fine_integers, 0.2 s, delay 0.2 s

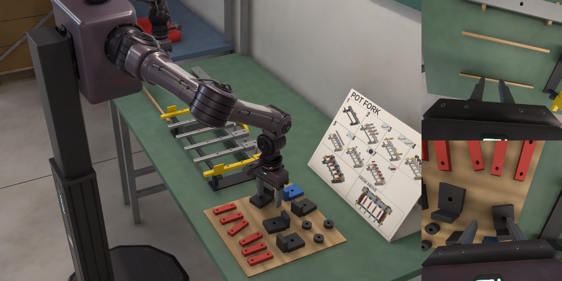R 372 -444 30, 0 0 -100, -18 98 0, 66. L 404 371 149, 0 0 -100, 1 -100 0, 31. Base. Camera -396 -1476 1084, 40 73 -55, 87 -50 -3
37174,-44361,2985,2903,-31268,67,6564,40381,37146,14949,-31414,-207,46,3052,0,0,0

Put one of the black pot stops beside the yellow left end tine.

37169,-44314,6342,2906,-31283,103,6564,40371,37151,14961,-31414,-207,38,3052,-2,-7,3
